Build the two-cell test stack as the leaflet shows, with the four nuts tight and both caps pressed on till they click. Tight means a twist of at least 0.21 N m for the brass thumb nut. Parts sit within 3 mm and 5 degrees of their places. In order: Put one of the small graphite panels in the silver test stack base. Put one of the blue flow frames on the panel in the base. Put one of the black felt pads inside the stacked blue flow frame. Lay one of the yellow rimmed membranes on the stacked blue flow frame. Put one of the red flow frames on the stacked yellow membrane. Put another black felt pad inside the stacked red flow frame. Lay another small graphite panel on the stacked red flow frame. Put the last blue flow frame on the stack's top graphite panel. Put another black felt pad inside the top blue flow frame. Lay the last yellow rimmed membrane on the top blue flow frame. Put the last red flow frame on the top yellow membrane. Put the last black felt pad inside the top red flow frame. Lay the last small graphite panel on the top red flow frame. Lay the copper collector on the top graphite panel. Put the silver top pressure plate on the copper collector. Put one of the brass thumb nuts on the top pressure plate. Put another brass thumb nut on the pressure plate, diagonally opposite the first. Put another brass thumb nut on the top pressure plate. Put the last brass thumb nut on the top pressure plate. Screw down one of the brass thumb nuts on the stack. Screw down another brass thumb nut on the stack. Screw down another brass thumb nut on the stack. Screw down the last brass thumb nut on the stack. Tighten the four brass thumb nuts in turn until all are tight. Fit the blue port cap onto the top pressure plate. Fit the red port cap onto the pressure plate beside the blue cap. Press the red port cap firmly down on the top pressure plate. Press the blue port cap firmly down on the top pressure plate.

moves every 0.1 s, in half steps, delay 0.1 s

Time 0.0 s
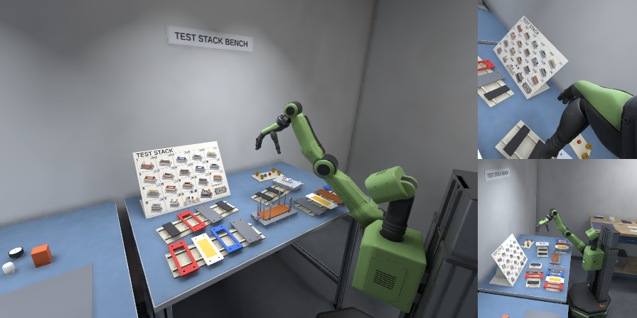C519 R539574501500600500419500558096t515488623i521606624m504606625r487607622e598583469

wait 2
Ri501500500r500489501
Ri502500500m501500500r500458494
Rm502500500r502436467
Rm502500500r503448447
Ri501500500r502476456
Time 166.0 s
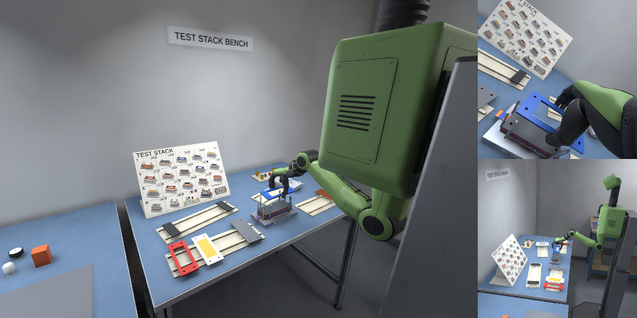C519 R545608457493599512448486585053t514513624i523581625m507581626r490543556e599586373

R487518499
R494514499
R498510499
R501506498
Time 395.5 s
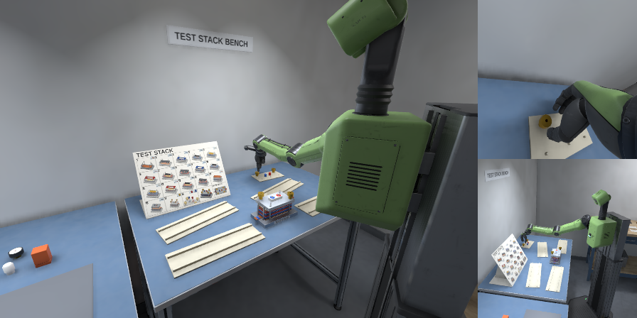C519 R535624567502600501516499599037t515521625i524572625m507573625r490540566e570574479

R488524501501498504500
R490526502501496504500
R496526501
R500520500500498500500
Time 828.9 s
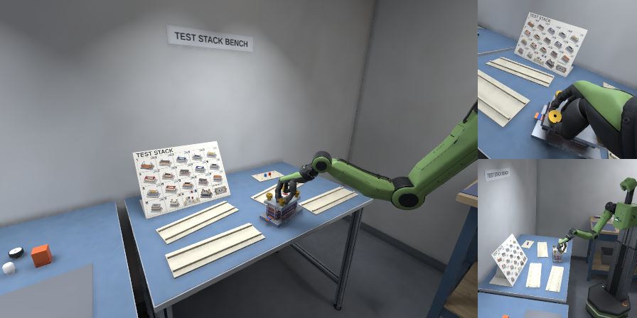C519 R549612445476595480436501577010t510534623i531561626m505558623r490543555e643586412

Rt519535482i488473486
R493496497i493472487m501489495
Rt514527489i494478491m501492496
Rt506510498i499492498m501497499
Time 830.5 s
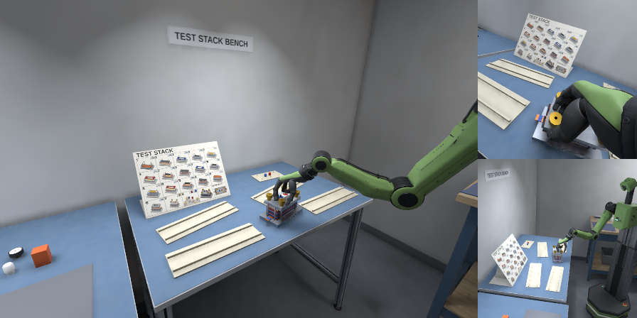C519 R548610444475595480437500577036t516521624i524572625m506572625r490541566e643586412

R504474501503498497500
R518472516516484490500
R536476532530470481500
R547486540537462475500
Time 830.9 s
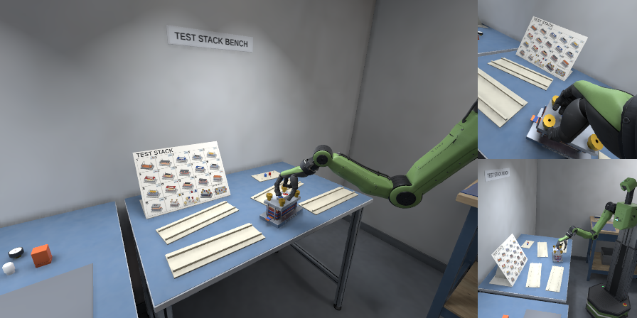C519 R552605448484598489428496569036t516522624i524572625m506572625r490541566e643585415

R549496544539460472500
R552500545540458470500
R549504542538460470500
R539516534527468477500
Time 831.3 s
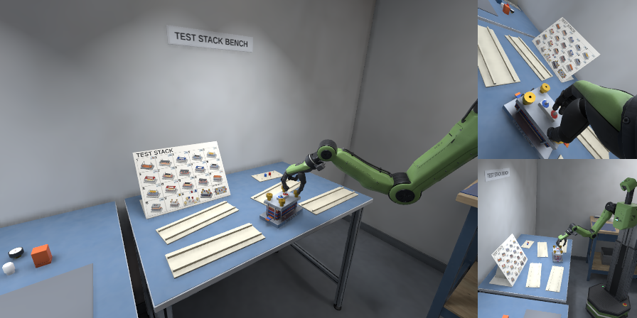C519 R564605459504599516410497543036t516522624i524572625m506572625r490541566e648585420

R526530523517480486500
R513532511509490494500
R503524503
R500512500
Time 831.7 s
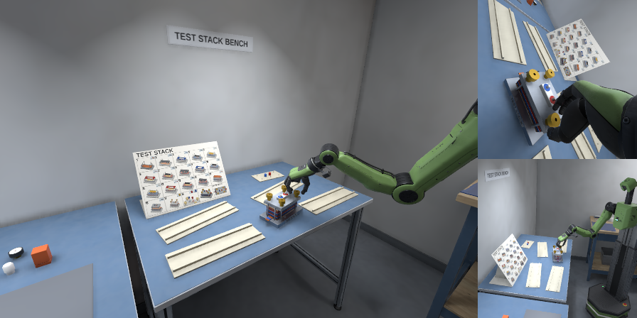C519 R567611462509596525406500534035t516522624i524572625m506572625r490541566e652586421

R500504498
hold
hold
R498502499498500499500t499503500i500496500m500496500
R498504499t499511500i500489500m500489500
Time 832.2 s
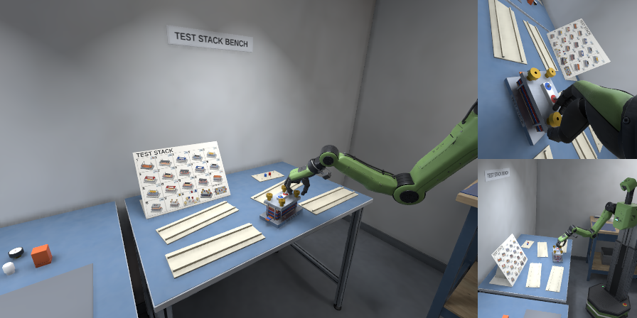C519 R567611462509596525406499534035t515522624i523571625m506572625r490541566e652586421

R498504500498502499500i500489500m500489500
R498500500t500511500i500489500m500489500
Rt501501500i500499500m500499500
R500500500500502500500t502516495i499494497m500493496r500500499
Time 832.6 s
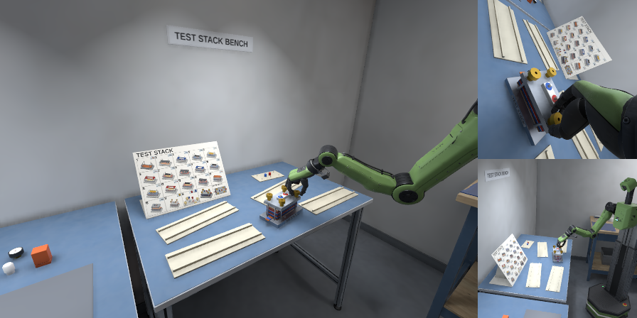C519 R567611462510597524406501535020t514527625i524562626m506563626r490541566e651586421

R500500502496506501500t504531487i497487494m499487492r500500497
R500500502493514504500t505540480i497481492m499481490
R499498504487524507500t505538482r500500497
R499496506482534510500t505538482i497481493m499480491r500500497
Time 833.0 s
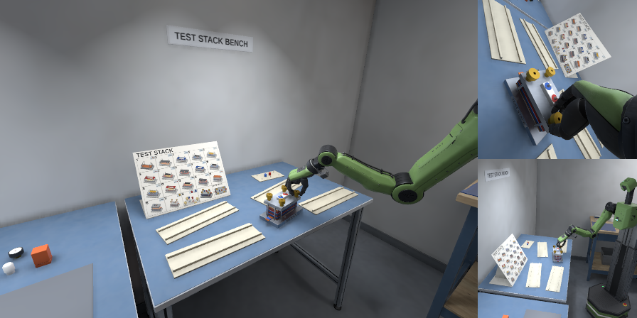C519 R567612462509598519409501542017t514530624i524561625m507564625r490541563e651586421

R499496506480538513500
R502498508480538513500t507539481i496484493r500500497
R504498507483536514500
R506498507483538516500t512540481m496479490r500501497
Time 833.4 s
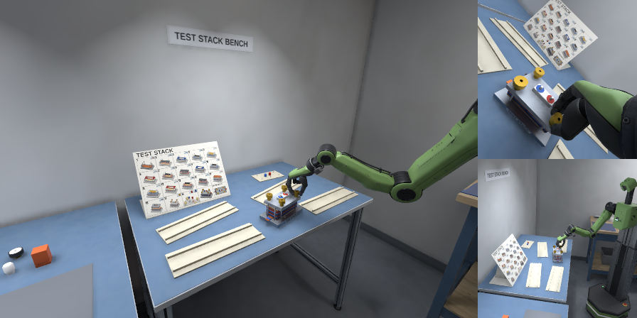C519 R567612462503600502424501565017t509529624i524558625m509564625r490541560e651585423

R508498508484538518500
R508498508484538518500t516539481i497486494r500501498
R508498508485536522500
R508498508487534524500t519538482i496485493r500501498
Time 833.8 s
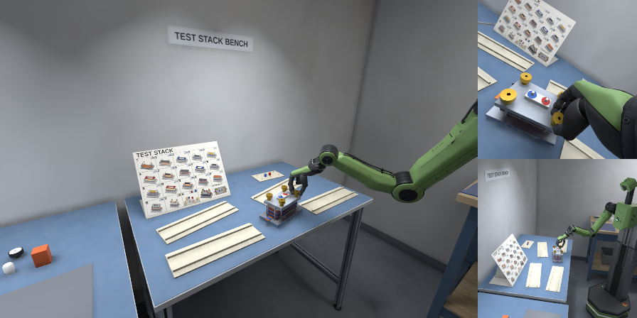C519 R567612462489599491443501582015t505531623i524558625m504564625r490542557e655586423

R510498508488528519500
R508498508491522514500t522537482i496484493m502478489
R508498508496512509500t524536482m502477488
hold
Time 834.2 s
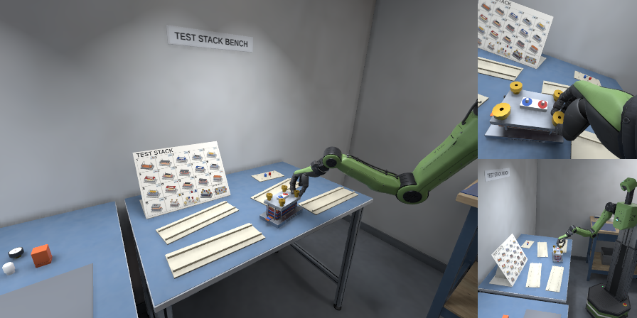C519 R567612462475596487458501591014t503533622i524559625m508565626r490543556e658587423

Rt522536482i496479491m495476488
hold
Rt515529489i497483493m497482491
R497496503t506509498i498494498m507499499
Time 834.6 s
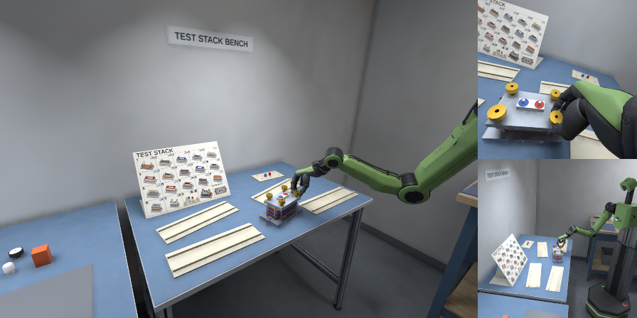C519 R568612463474596487459501591012t509533623i525563626m500556623r490543556e659587423

Rt499498500i499500500m509508503
Rt498497500i499501500m506509502
Rt498497500i499502500m504509502
Rt499496499i499503499m504509501
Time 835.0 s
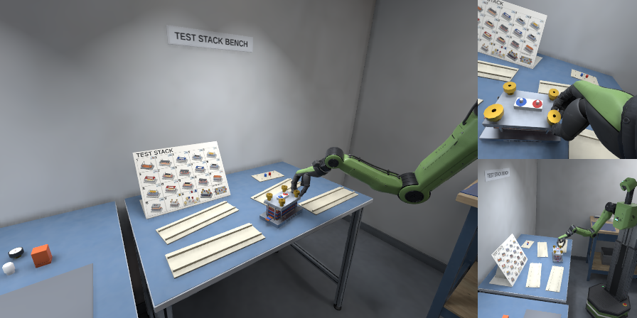C519 R568612463473596487460501591020t508529623i525565626m509564625r490543556e659587424

Rt504492500i499508499m500509500r500498504
Rt507492501m497506500r500497506
R502502501t507494501m497503500r500498508
Rt504499501i500501500m497500500
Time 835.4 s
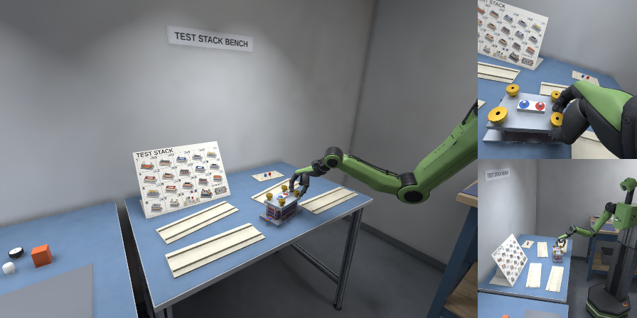C519 R567611463473595487459501591037t512521624i524572625m509573625r490540560e658587424

R502500500m498499500r500500504
R502496500t500502500
R500492500t500501500r500500502
R500484500
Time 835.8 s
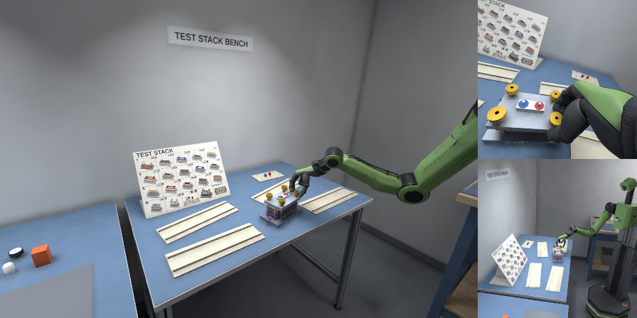C519 R568611463473596487459501591036t515521624i524572625m507572625r490540565e658587424

R497474497501496498500
R484472485510480489500
R469474474517460484500
R461484466523448482500
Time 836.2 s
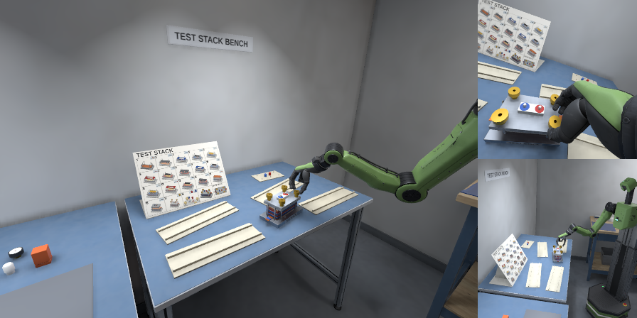C519 R566606461479597490450499587036t515521624i524572625m507572625r490540566e653586423

R458494463524444482500
R460498462524444482500
R460498462525444484500
R460502460525444484500
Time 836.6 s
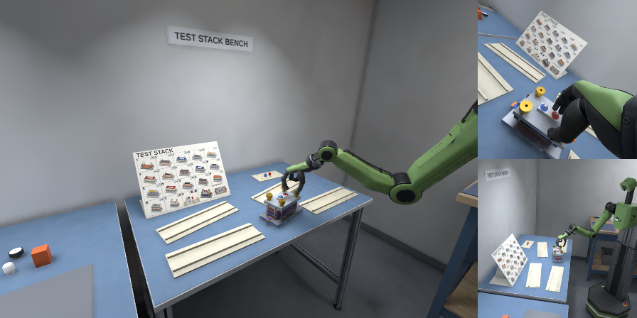C519 R558605454495600502419494558036t515521624i524572625m507572625r490540566e645585417

R462502460525446486500
R464500459525444486500
R466504461525446486500
R472518470518460490500
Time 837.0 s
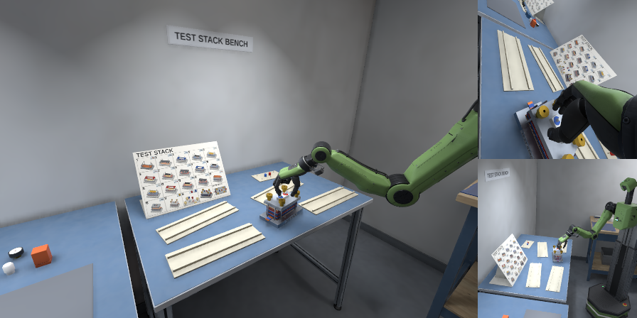C519 R550605446501598521402497519036t515521624i524572625m507572625r490540566e637583411

R485532481511476493500
R494532491505488497500
R499526496
R500514498
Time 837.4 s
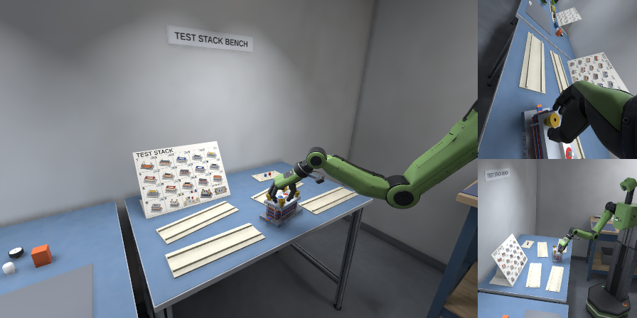C519 R547610443502596528400501503036t515521624i524572625m507572625r490540566e636583408

hold
hold
hold
R502498500500500502500t500503500i500496500m500496500
R502496500t500511500i500488500m500488500
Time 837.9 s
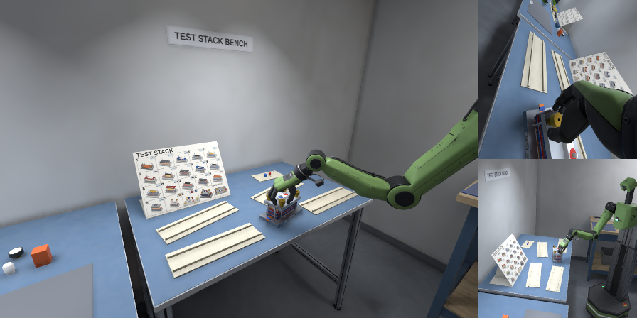C519 R547612443501596528400501503036t515521624i524572625m507572625r490540566e637584408

R500496500500502502500t500511500m500488500
R500498500t500511500i500489500m500489500
R500500500498502500500t500501500i499499500m500498499
Rt502515495i498494497m499492495r500500499
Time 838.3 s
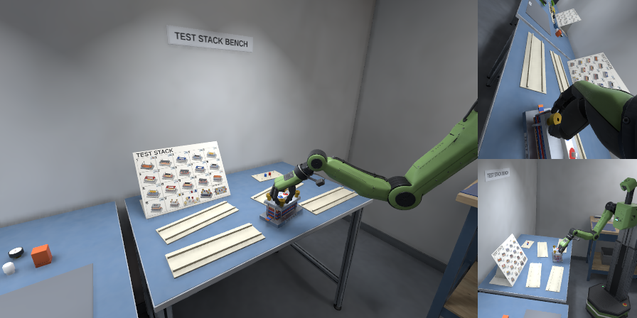C519 R547611443500596528400499503020t515527625i525562626m507564627r490540566e637584408

R500502502496506499500t503530488i497487495m499485492r500500497
R500500502490514500500t505540481i497481492m498479490
R499498504484524502500r500500497
R499498506478532503500i497481492m499478489r500500497
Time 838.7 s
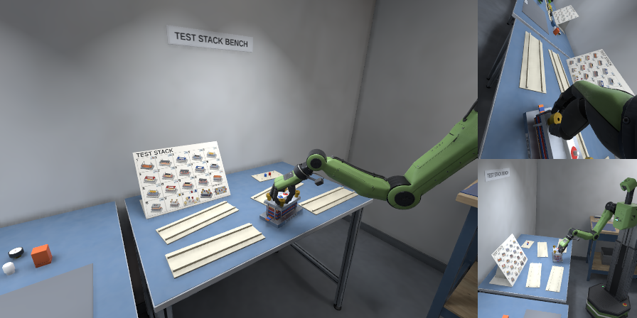C519 R547611443502597522401500511017t514529624i524560625m505563626r490540563e636583409

R500496508477536506500t507538482m502479490
R499498506477536507500r500500497
R501498504478536509500
R503498503478536509500t508536483i495486494m493480490r500501497
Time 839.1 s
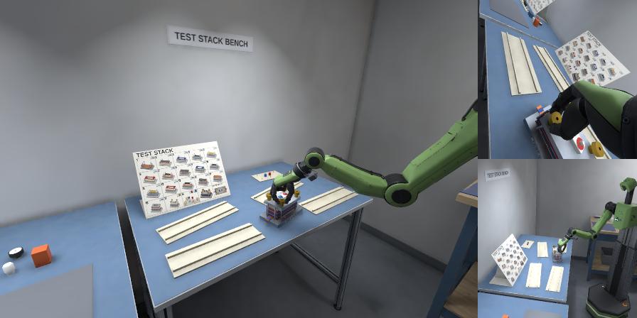C519 R547611444501600505407499536017t511529624i526558625m512564625r490540560e636582411

R503498505478536511500t511539481i494484493m493477489r500501497
R503498505478536513500t513539481
R504498509479536515500t516538482r500501498
R506498509481534515500t519537482
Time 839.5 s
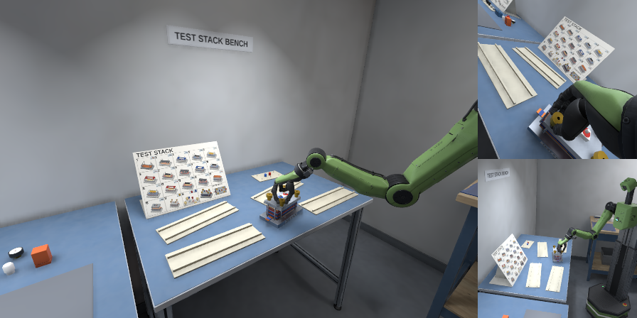C519 R547611443492599489420500559015t505532623i525558625m506564625r490541557e639584412

R506500509485528514500
R506500507488522511500t521537482i496481492r500501500
R505500505493512506500t522538482
hold
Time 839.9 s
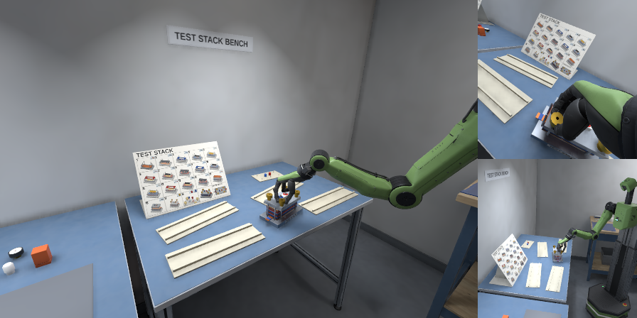C519 R547611444480596482432500573015t505532623i524560625m507564626r490542556e642585412

Rt523537481i496480491m498476488
Rt524538481
Rt517529489i497484494m499482492
Rt507510498i499495498m502493498
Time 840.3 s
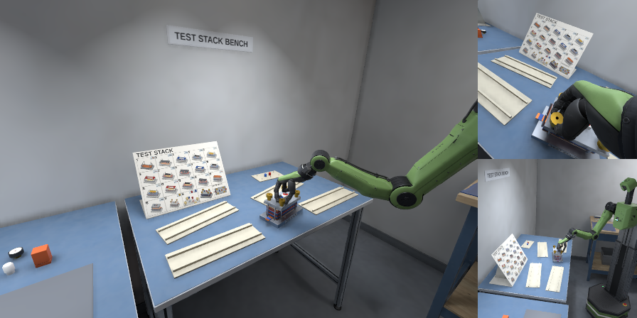C519 R548611444480596482432500573014t507532623i525561626m503561625r490543556e642585412

Rt498499500i499500500m503504501
R498500499t497498500i499501500m502505501
R498500499t498497499i499502499m502506500
Rt499496499i499503499m501505500
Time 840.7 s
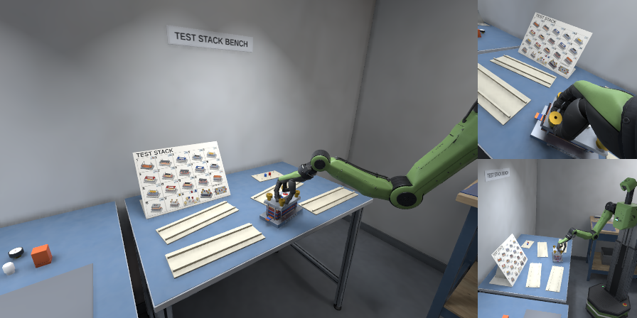C519 R548611444480596481432500574020t505530623i525563626m506565626r490543556e642585412

Rt506490500i500510499m501509499r500498504
Rt508492502i499509500m500505500r500499505
Rt508495502i499506500r500499505
Rt505500501r500499506
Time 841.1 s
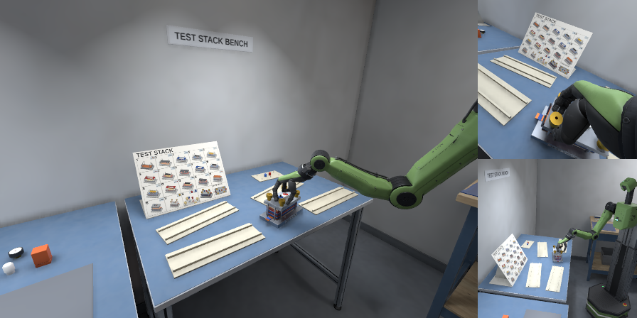C519 R547611444480596481432500574037t511521624i524572625m507573625r490541560e642585412

Rr500499505
R500498502t502501500
R502492501
R500482500r500500501
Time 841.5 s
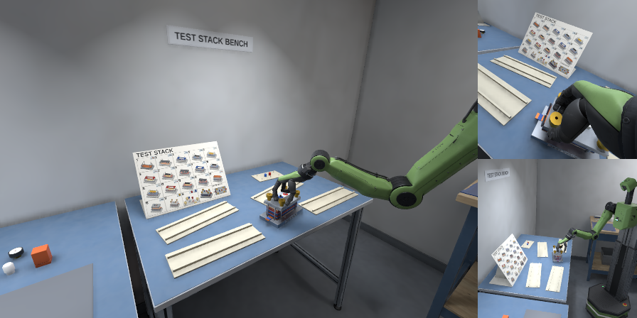C519 R548611444480596481432500574036t514522624i523572625m507572625r490540565e642585412

R500476500
R500472500500500500500
R500474500
R500484498
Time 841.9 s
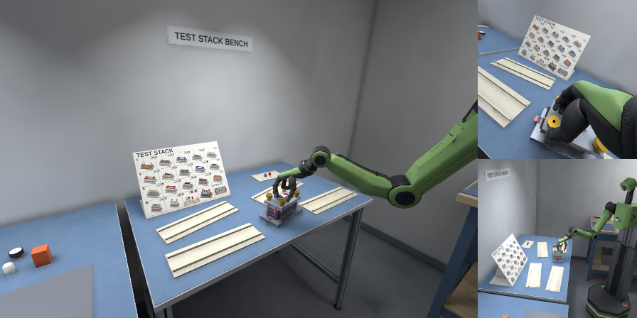C519 R548606444480596482433500574036t515522624i523572625m507572625r490540566e640584413

hold
R500500500
R500500500
hold
R500500498502498500500
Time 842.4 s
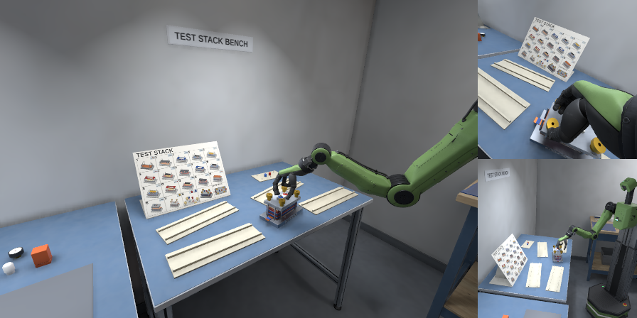C519 R548604444480596482432500574036t515522624i523572625m507572625r490540566e640584413

R500500498505492497500
R497500497513480493500
R495498495522468491500
R494498493528458489500
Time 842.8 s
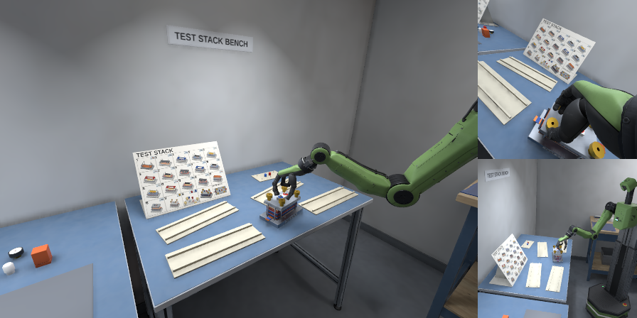C519 R547604444486598489423496563036t515522624i523572625m507572625r490540566e639584412

R496498491532452486500
R495500489533450484500
R493500489533450484500
R494502491533450484500
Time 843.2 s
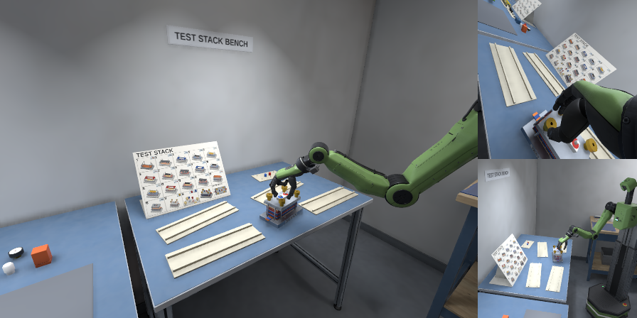C519 R547604443498599510405495530036t515522624i523572625m507572625r490540566e636583410

R496504493532452486500
R496518493524464490500
R499532494515478494500
R500532498505490497500
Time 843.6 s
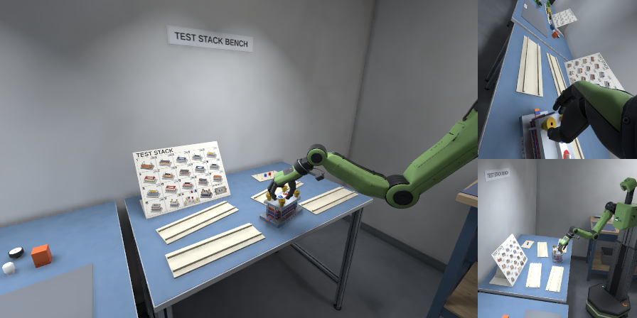C519 R546608442500596528400499502036t515522624i523572625m507572625r490540566e636583408

R500524500
R500514500500500500500
hold
hold
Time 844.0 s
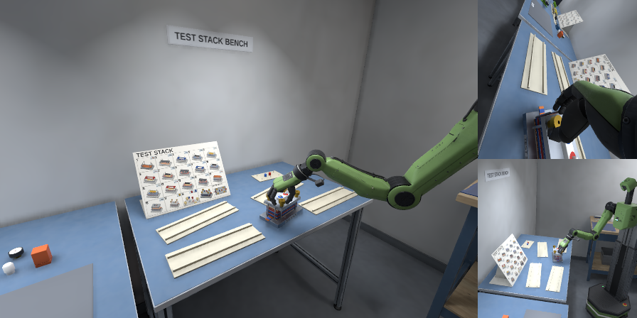C519 R546611442500596529400500501036t515522624i523572625m507572625r490540566e636583408

hold
Rt500508500i500493500m500491500
R500498498t500511500i500489500m500487500
Rt500505500i500489500m500487499
R498498499498502500500t500498499i500490500m500494499
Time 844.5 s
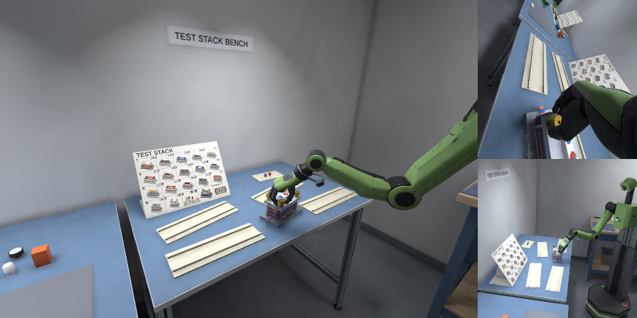C519 R546611442500596528400500501023t515525625i523563625m507562626r490540566e636583408

Rt500497499i500495500m499499499
R498500500t501504499i500501500m499498499
R500498502496506501500t502521495i499496497m499493497r500500498
R500498502490514500500t504535489i498489495m499485493r500500497
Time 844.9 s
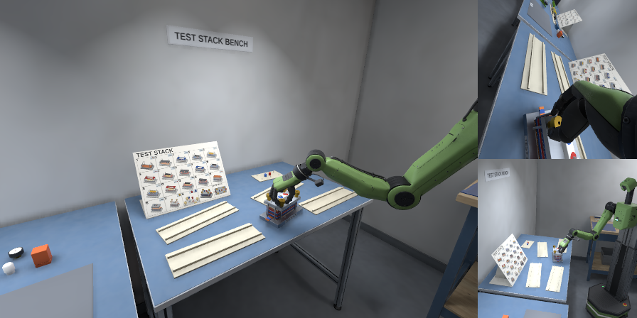C519 R546611442501596527400500504021t515524624i523559625m506561625r490540566e636583408

R499498504484524502500t505542482i497483493m499480490
R495498505478532503500i498486494m499479489r500500497
R497498507477536506500m499478489r500500497
R498498509477536507500t508540482i498489495
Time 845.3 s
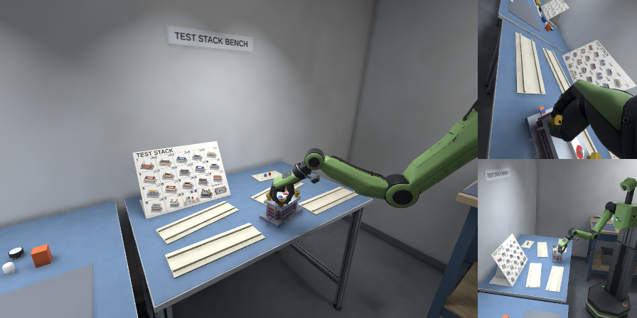C519 R546611442503599512403500524016t511527624i523553623m507561625r490540562e635582410

R500498508477538507500r500500497
R500498508478538509500t511541482i498491496
R502500508478538511500
R504500507478538511500t515541481m496477488r500501497
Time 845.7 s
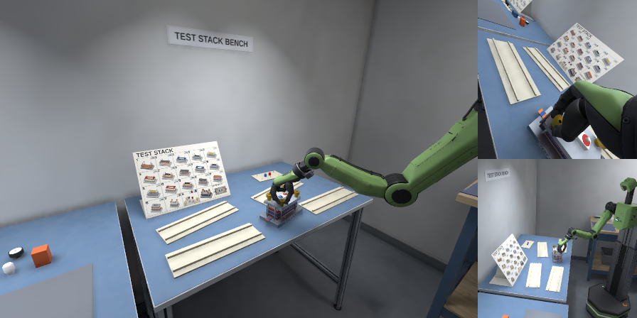C519 R546611442496600495413499549015t508527624i523552622m509562625r490540559e636583411

R504502509478538513500
R507504511479536515500t506537482i498492497m496471485
R512504509484528512500t498525487i498490496m498477489r500501499
R519504504487520507500t499516492m499481491r500502499
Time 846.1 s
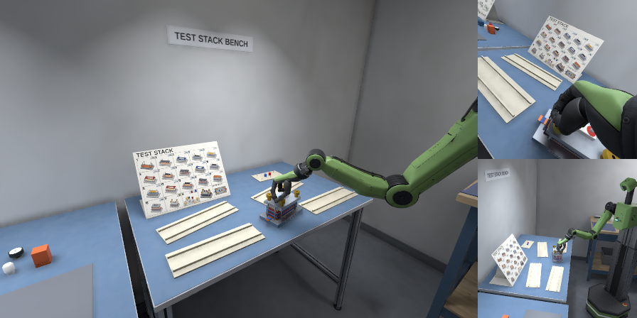C519 R544611443482597483427498569000t520551617i524556624m506555624r490542556e639584411

R521504501493512504500t499514493i496483493
Rt499509496i496485494m499484492
Rt499504499i497488496m501486493
Rt499500501i500489497m502488495
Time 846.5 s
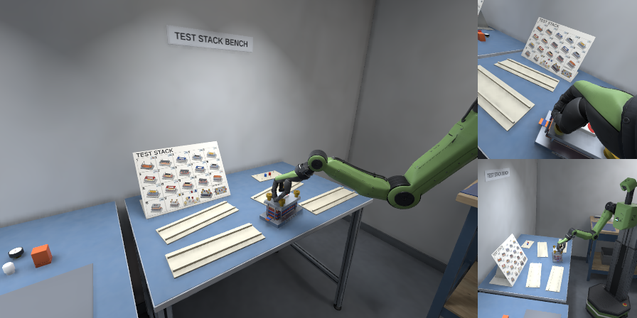C519 R544610443478596482431498572000t519551618i524556625m505557626r490543556e640584411

Rt498498501i498491497m501489495
Rt496491503i499496498m499495497r500499502
Rt495480505i500506499m499506498r500497506
Rt495472506i500513500m499514499r500498506
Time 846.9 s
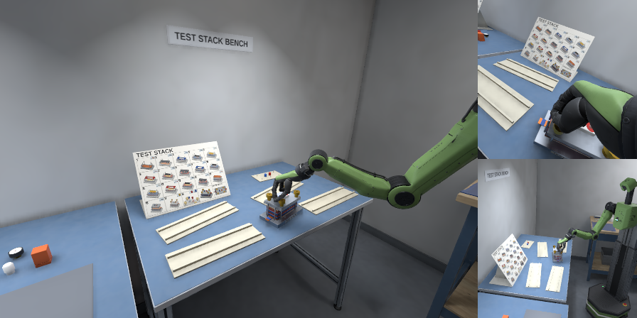C519 R544610443478596482431498572000t521549618i524558625m507559626r490542558e640584411

Rt494470506i500513500m500514499r500499505
Rt490469505m499511500r500499506
Rt488471504i500504500m500504500
R500504500t494488501
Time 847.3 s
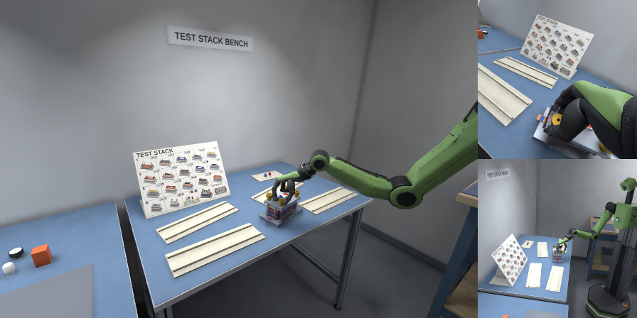C519 R547611443480596481431499573040t514517624i524571625m506573625r490540565e641585411

Rt500502500m500499500
Rt502508500
R500500498t502508500
hold
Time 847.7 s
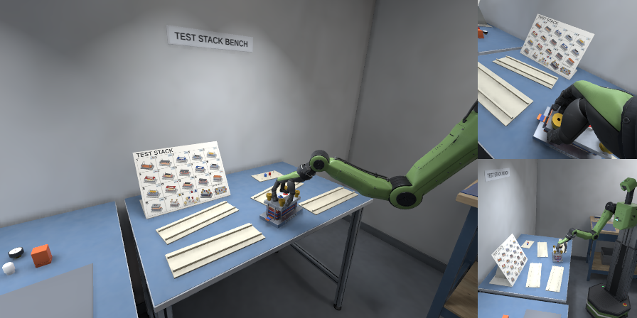C519 R546611443480596481431500572037t514520625i524572625m506572625r490540566e641585411

R500500500
R500498500
R500488500
R502478501
R502470501
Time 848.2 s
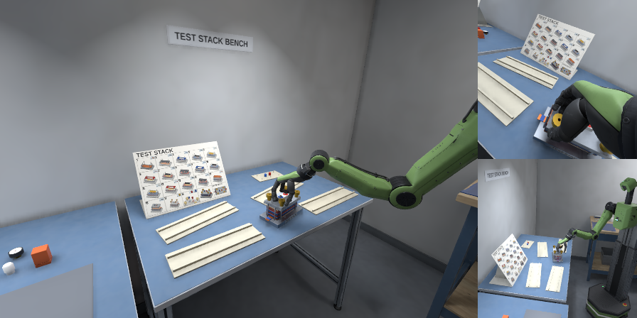C519 R546609443480596481431499572036t514521625i524572625m506572625r490540566e640585411

R500468500
R498478500
R500494500
hold
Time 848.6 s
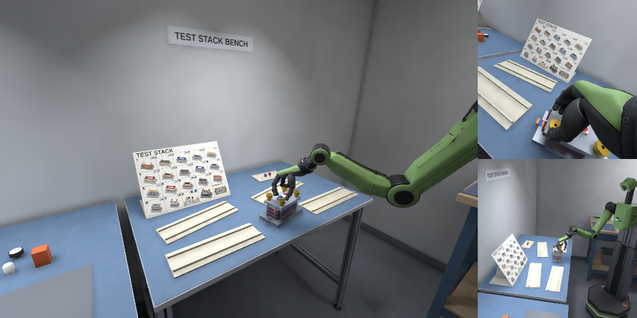C519 R546604443480596482431499573036t514521625i524572625m506572625r490540566e639584412

hold
R500500500501498498500
R500500498505492497500
R500498498513482495500
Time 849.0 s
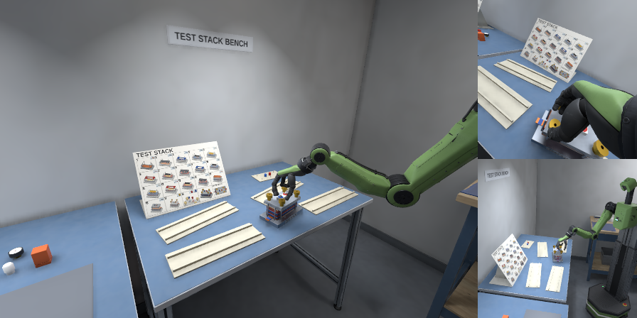C519 R546604443481597483429499571036t514521625i524572625m506572625r490540566e639584412

R499498496520470491500
R499498496528460487500
R499500496531454484500
R501500496533452484500
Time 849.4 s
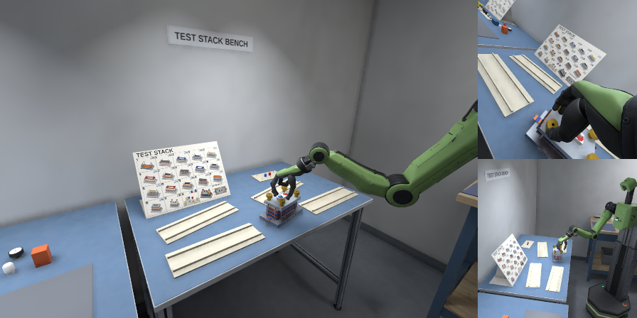C519 R547604443493600498412495548036t514521625i524572625m506572625r490540566e637583411

R501500496533452484500
R501500496533452484500
R501504496532454486500
R499520496524466490500
